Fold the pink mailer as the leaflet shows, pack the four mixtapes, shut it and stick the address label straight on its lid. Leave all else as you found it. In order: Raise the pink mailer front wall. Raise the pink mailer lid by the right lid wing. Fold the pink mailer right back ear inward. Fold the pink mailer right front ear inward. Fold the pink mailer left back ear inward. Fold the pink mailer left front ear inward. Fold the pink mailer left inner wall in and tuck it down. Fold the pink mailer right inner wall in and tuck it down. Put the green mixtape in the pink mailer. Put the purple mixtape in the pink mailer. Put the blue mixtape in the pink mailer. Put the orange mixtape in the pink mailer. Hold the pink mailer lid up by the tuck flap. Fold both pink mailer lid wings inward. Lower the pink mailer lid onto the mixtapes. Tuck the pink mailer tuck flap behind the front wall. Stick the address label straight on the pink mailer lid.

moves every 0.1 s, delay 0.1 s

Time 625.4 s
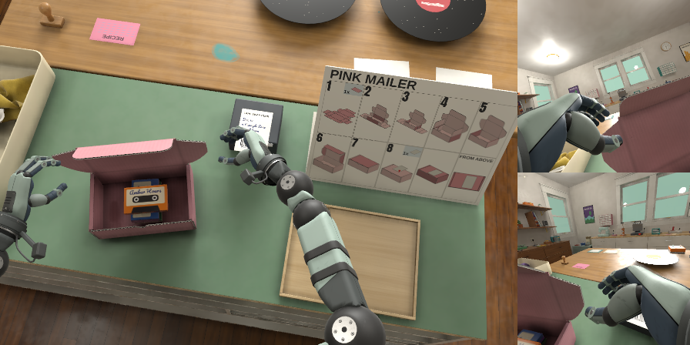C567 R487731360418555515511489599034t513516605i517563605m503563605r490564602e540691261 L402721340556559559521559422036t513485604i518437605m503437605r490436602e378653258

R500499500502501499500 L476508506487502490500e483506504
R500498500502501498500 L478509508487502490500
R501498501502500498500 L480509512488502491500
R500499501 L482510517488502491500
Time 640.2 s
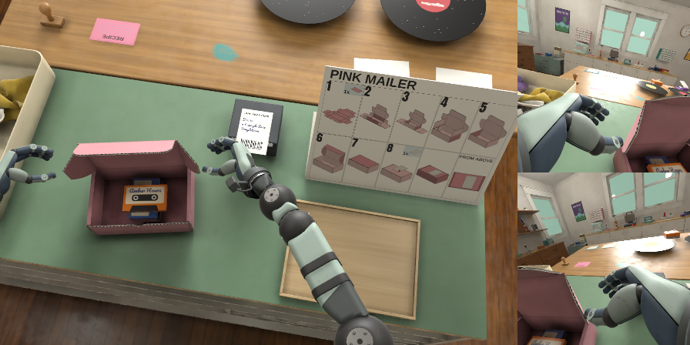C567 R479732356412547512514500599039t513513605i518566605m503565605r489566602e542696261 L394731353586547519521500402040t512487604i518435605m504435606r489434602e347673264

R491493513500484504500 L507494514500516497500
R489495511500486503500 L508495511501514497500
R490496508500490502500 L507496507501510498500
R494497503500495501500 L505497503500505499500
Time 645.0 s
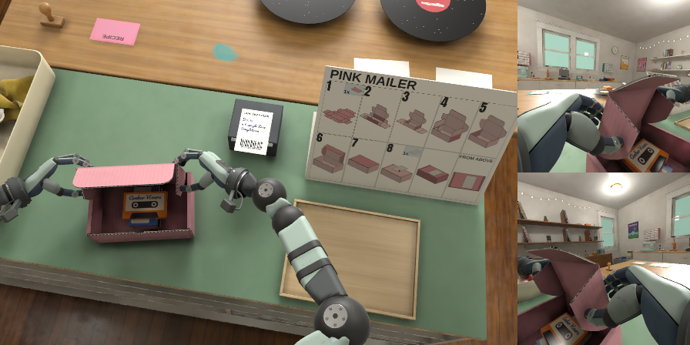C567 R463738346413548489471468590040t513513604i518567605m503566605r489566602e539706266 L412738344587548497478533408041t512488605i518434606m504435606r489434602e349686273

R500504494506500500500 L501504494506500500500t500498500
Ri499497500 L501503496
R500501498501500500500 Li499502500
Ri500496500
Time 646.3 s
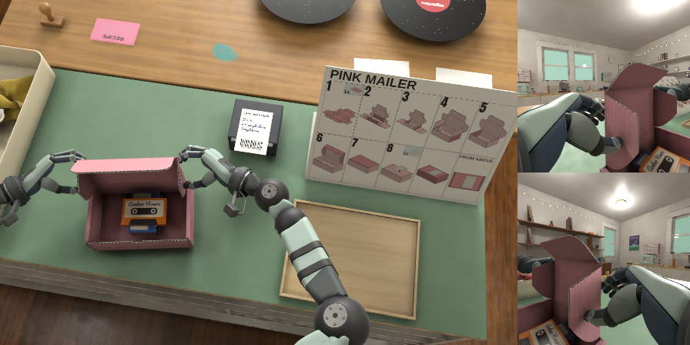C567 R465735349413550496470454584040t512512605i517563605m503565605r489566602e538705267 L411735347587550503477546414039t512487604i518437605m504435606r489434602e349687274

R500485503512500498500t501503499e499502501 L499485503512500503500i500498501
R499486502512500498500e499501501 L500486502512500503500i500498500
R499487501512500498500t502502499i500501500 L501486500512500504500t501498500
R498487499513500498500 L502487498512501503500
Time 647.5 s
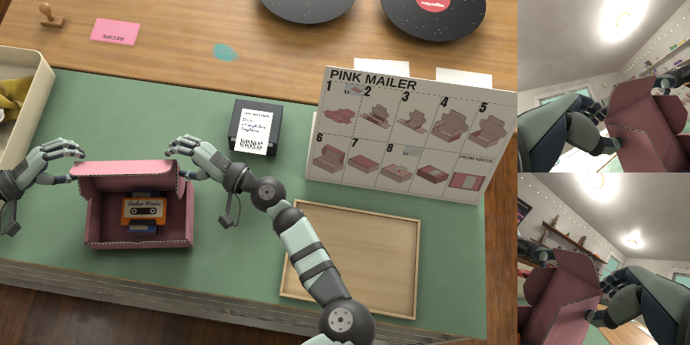C567 R463724348418554519463425556040t512512604i517565605m503565605r489566602e540702265 L412723347580554526468575443041t511488604i518435605m504435606r489434602e350682272

hold
hold
Lt504496500
hold
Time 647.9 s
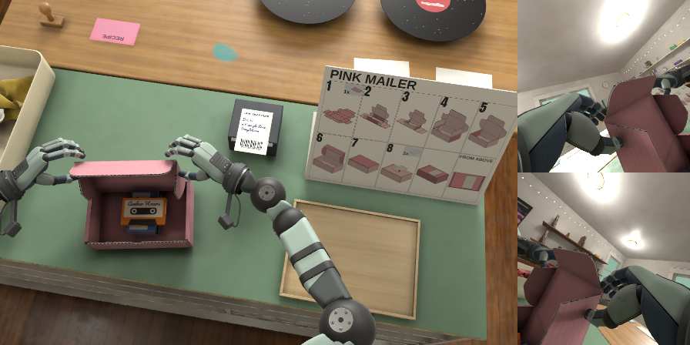C567 R463724348418554519463426556040t512513604i517565605m503565605r489566602e540702265 L412724347580554526468575443040t512488604i518435605m504435606r489434602e351682272

R499501499 L500501499t504495500
R499503499t503504501 L499503499
R499505498501501501500 L499505498500500499500
R499506497502501501500 L499505497502500500500
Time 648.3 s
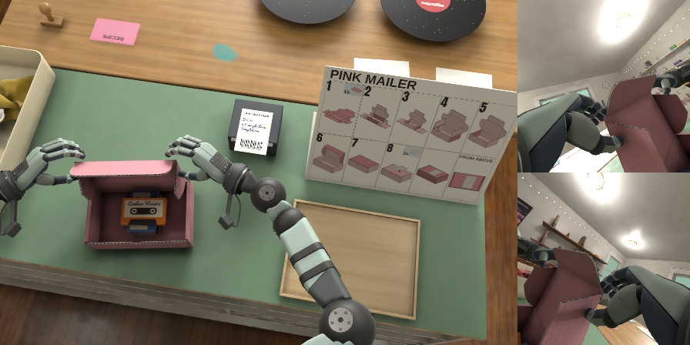C567 R463724348418554519464425556039t513514605i517565605m503565605r489566602e540703265 L412725347580554526468575443039t513486605i518435605m504435606r489434602e350683273

R499506493504500500500 L500504494504500500500t503497500
R498504488506500500500t503501500 L501504490505500500500
R498505486506500500500t502500499 L501504488506500499500t502498500
R499505487507500501500t502499499 L501504488507500499500
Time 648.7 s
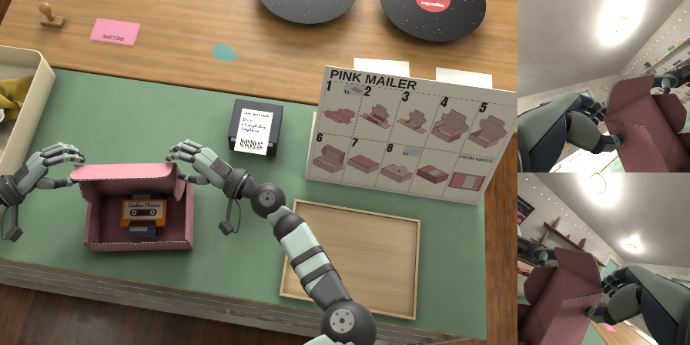C567 R463726346418552524464421550037t513516605i517565605m503565605r489566602e541704263 L412726345580552529467579448038t514485605i518435605m504435606r489434602e349684273

R500506489507500501500t502499499 L501506489508500500500t502500500e495510501
R500507489507500501500 L502506488508501501500t501500500e493511500
R500507489507500500500t501498500 L501506488507501500500t501501500e492511500
R500506490507500500500i501499500 L500506488506500500500t501502500e493511500
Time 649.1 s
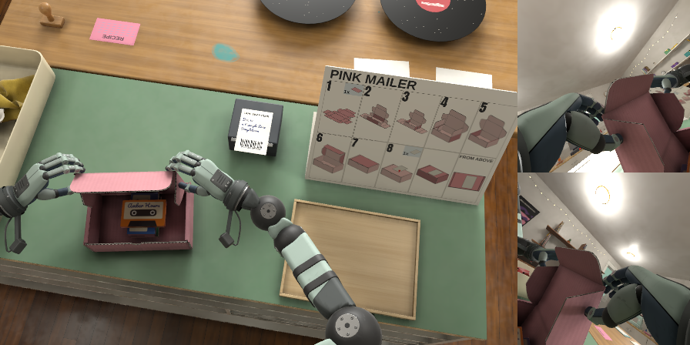C567 R463729341418549529465416542038t514515604i517566605m503565605r489566602e543707262 L412728340580549534467584457037t514484605i518434605m504435606r489434602e346687272

R500505490506500500500 L500508489506500500500t501502500e493512500
R500506490505500501500t500498501i501498500 L502508490505500500500t500502500e494512501
R499505491505500501500 L502506492505500500500e495511501
R499505492504500500500 L501505493504500500500i500502500e495511500
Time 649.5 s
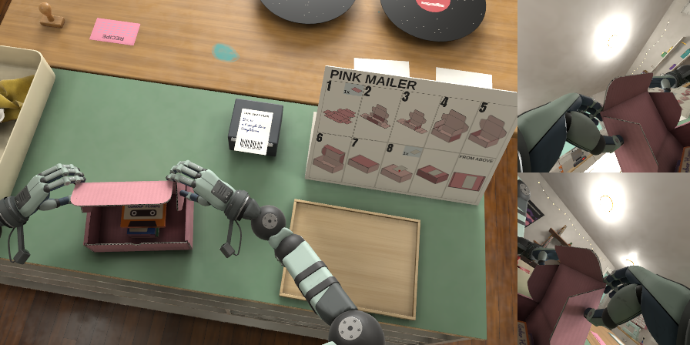C567 R464731338418546533465413534040t513513604i518566605m503565605r489566602e544709261 L412731337580546538467587464040t513486604i518433605m504435606r489434602e343690272

R500503495i500498500 L501503496
L500501498
Lt500501500
Rt501501500
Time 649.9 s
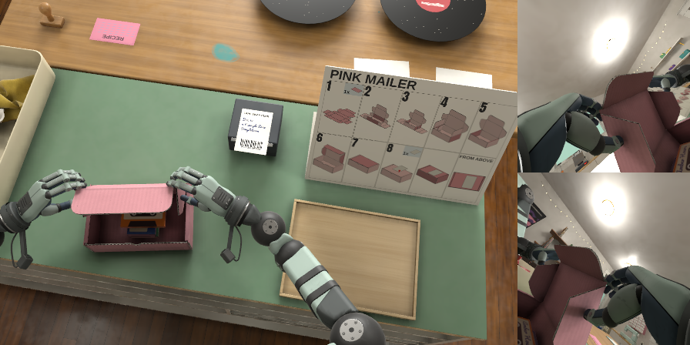C567 R464732336418545535465412532041t513512605i518566606m503565605r489566602e545709260 L412732335580545540467588467040t513487604i517434605m504435606r489434602e342692271

hold
R498500498i499498500
R497500498i499497499 L501500499e497505500
R496500497 L501500498i500501501e495507499
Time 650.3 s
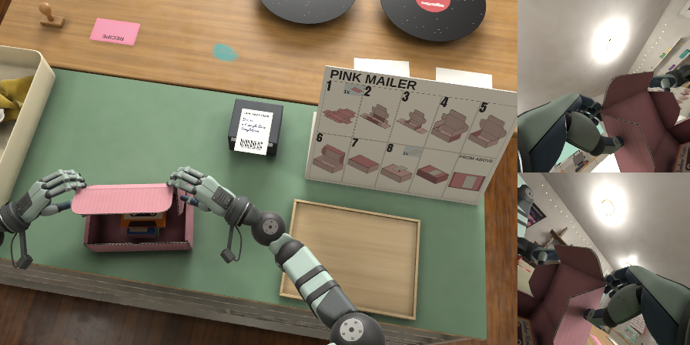C567 R463732336418545535465412532040t512513605i518566606m503565605r489566602e545709260 L412732335580545540467588467040t513488604i517435605m504435606r489434602e342692271

R496500496 L501500498500501500500e495507499
R497501495500501500500t501501499 L501500497500501499500t500499500
R497503495499501501500 L501502496499500499500
R498505494498500501500t501502499i501499500 L501504493498500499500i500500499
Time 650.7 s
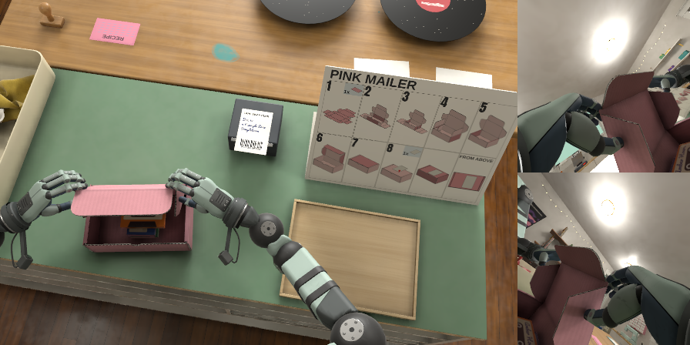C567 R463733335418546535465412533040t512513604i517565605m503565605r489566602e545709260 L412733335581545539467588467041t512488604i517435606m504435606r489434602e340694270

R499505493497500501500 L500505492497500499500t501498500
R500506492497501501500 L500505491497500499500t502498501
R500506493497501501500t502501501i500499501 L501506492498500499500
R500507493497500501500t502500501 L501507493498500499500
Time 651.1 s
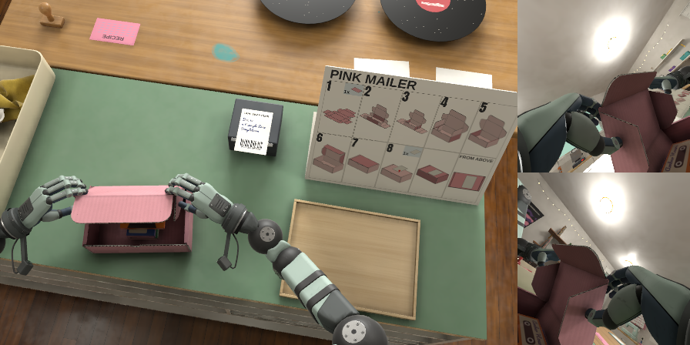C567 R462735333418546534467413536039t512514604i518565605m503565605r489566602e546710258 L412735332581545537468587463040t511487605i517434605m504435606r489434602e339694270

R499507493498500501500 L501507493497499499500t503499500
R498507494498500501500i500499500 L501507493497499499500
R498506494498500501500 L501507493498500499500
R499506495498500501500 L500507495498500499500t503500500
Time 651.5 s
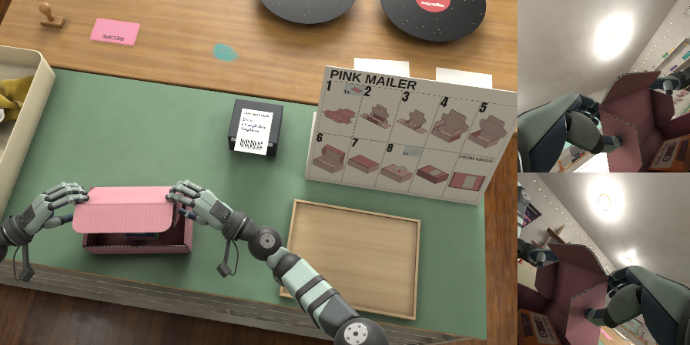C567 R462738330417546532468414540039t512514604i518565606m503565605r489566602e547711258 L412738329581546536469586460039t512486605i517434605m504435606r489434602e339695270

R500505496t502500500 L500506496t503501500e497507499
R500503498499501500500 L500503497499500500500e496506499
Ri500499499
hold
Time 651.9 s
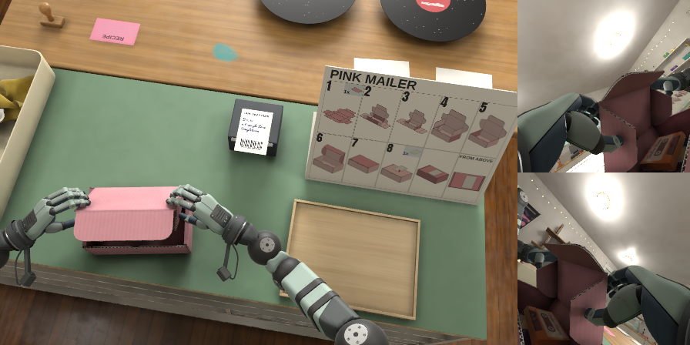C567 R462740330417546532468415542039t513514604i518565606m503565605r489566602e547711258 L412740328582546535470586458040t514487605i517434605m504435606r489434602e337697269

Lt501500499i501502500
Rt502499501
R499500497 L501501498t500501500
R499502495501500500500 L501502497501500500500
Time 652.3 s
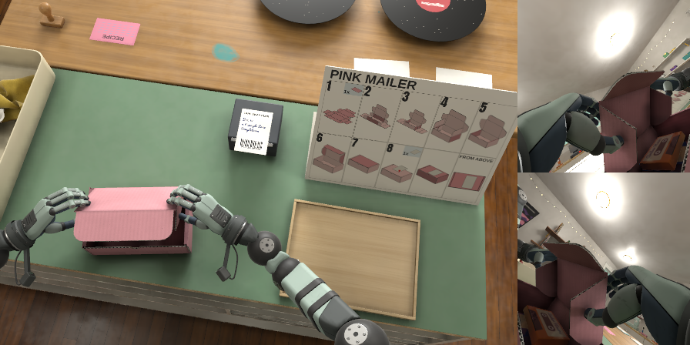C567 R462740329417546532468415542039t513513605i518565605m503565605r489566602e547711258 L412740328582546535470586458040t514487604i518434605m504435606r489434602e337697269

R500504493502500500500t501500500i500500501 L501504496502500500500
R501506492503500500500 L501506495503501500500t500499500e498511501
R501507492503501500500 L500507494503501500500i499502500e496514499
R501508492504500500500i500499500 L498509494504501500500e497513499
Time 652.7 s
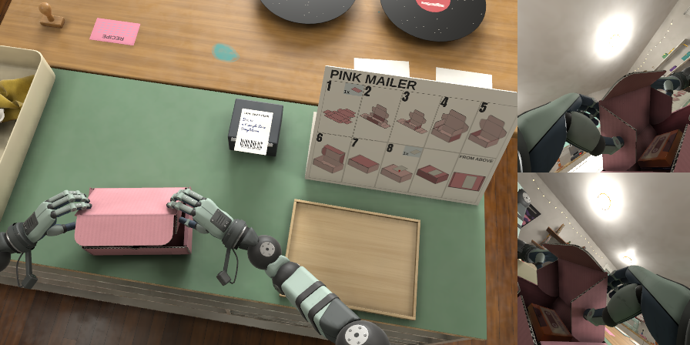C567 R462742327417545534468414539041t513512605i518566606m503565605r489566602e548713257 L413742327582545536469587461041t513488604i518434605m504435606r489434602e336700269

R501507494504499499500 L498508494504501501500t500499500e498510500
R502505496504499497500t501501499i500498499 L498505495504501503500i500503500e498505500
R503503497503499496500 L497503496504501504500
R504501498502499496500 L496501498503501504500
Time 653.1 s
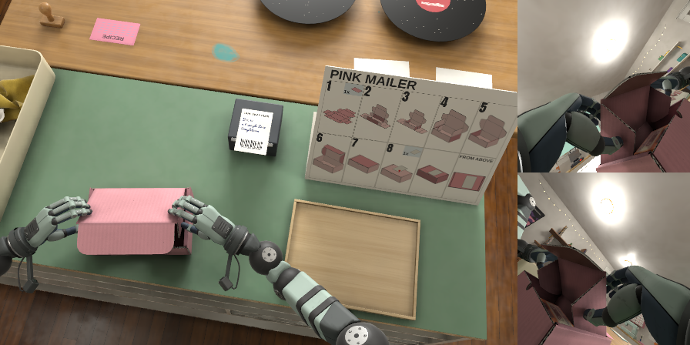C567 R463745325419546535465413534041t513512605i518567605m503565605r489566602e548713256 L412745325581545537467588466040t512487604i518434605m504435606r489434602e335702268

R503500499501499497500t500502500i500497500 L497499499501501503500
R502500499501499499500t500501500
Rt499500500
hold
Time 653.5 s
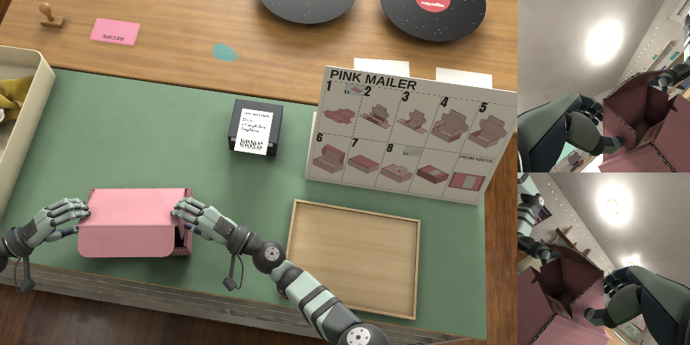C567 R464745325419548535462413532040t514514604i518567605m503565605r489566602e548713256 L411745325580547537463587468040t512487604i518434606m504435606r489434602e335701268

hold
L496498499499500500500t500504500i500499500m500496500r500496500
Ri500496499 L491495499498499501500t500506500i499496500m500494500r500494500
L487491498497498502500i499495500r500495500
L486487497495497503500i500496500
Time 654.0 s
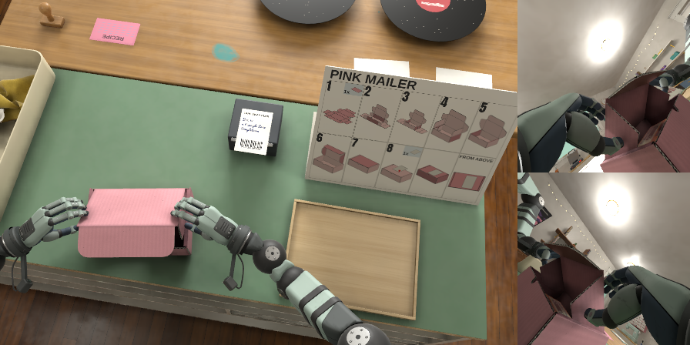C567 R464745325419548535462413532040t513513604i518566605m503565605r489566602e548713256 L408744325579549537463586466047t512491604i517432606m503430606r489430602e333698265

Ri500496500 L491484496492496505500
L498481496490495507500
L502479495488495508500i500499500
L503478494487494508500
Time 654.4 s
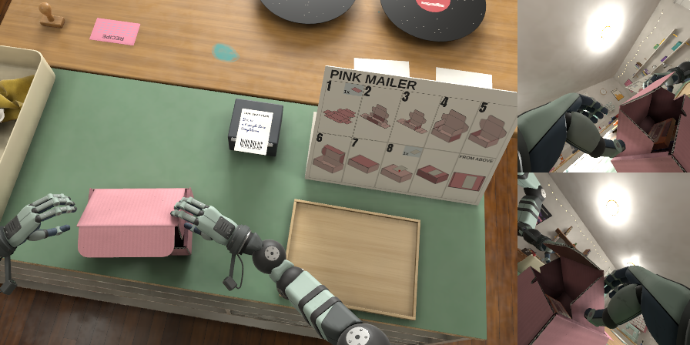C567 R464745325419548535462413532040t513513604i518566605m503565605r489566602e548713256 L405738324573559535459578453051t512492604i518430606m503429606r489429602e331684258

L505480494488494508500
L507483495488494508500
L510486495488494508500
Ri500495500 L513488495488494507500
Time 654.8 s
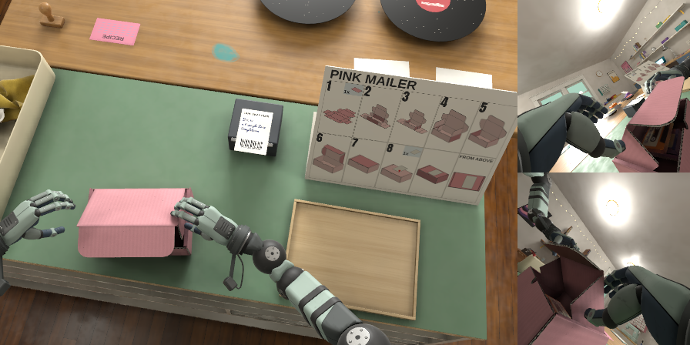C567 R464745325419548535462413532040t513513604i518566605m503565605r489566602e548713256 L407731322562573528455563436051t512493604i517429606m503429606r489429602e336668250

L518490494487494507500
L523491494487494508500
L528492493488494508500
L530493492488494508500
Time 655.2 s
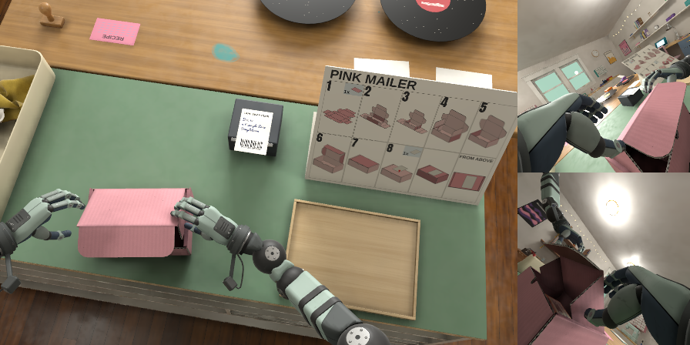C567 R464745325419548535462413532039t513513604i518565606m503565605r489566602e548713256 L415727319551584519456544422051t512493604i517429606m503429606r489429602e350654247

L530495491489494507500
L530496492490495506500
L532499494491496505500
L536503497492496505500
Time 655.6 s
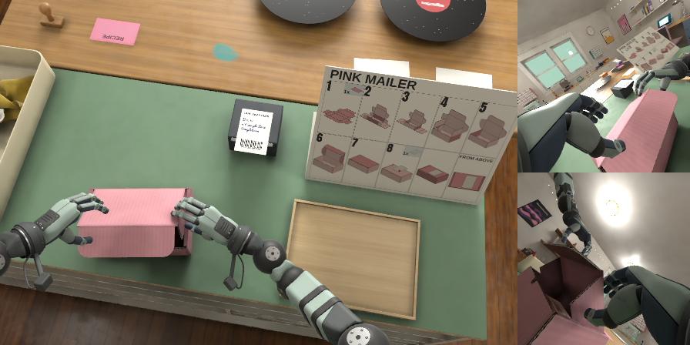C567 R464745325419548535462413532039t513513604i518566606m503565605r489566602e548713256 L428726316542591508459527413051t512493604i517429606m503429606r489429602e368646245

Ri500495499 L537505499494497504500
L535505499495497503500
L525506499495497502500
L513508499496498502500
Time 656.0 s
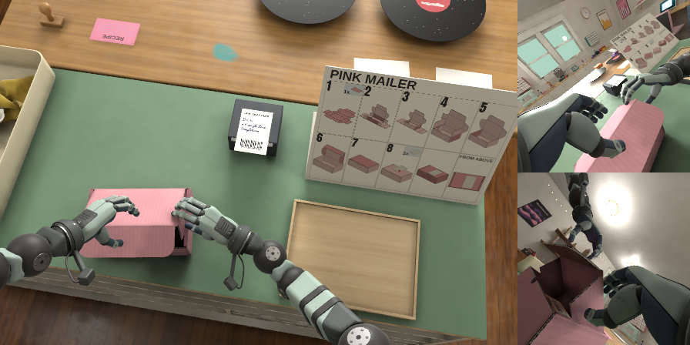C567 R465745325419548535463413532039t513513604i518565605m503565605r489566602e548713256 L443728315536593502462516409051t512493604i517429606m503429606r489429602e383645247

L503510500
L499510500
L499507500
hold
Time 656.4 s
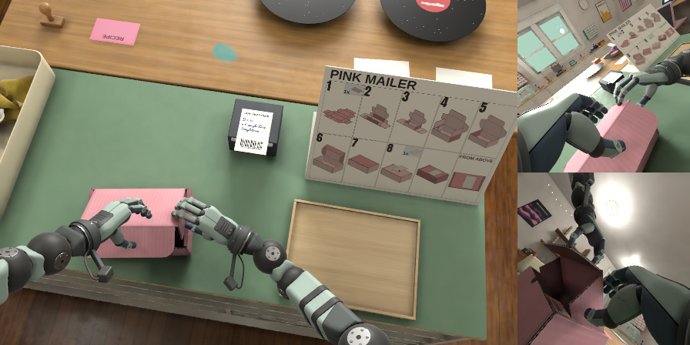C567 R464745325419548535462413532039t513513604i518565605m503565605r489566602e548713256 L445732316535594500463513408051t512493604i517429606m503429606r489429602e385647249

L499500499
hold
Ri499497500
hold
hold
R499499499
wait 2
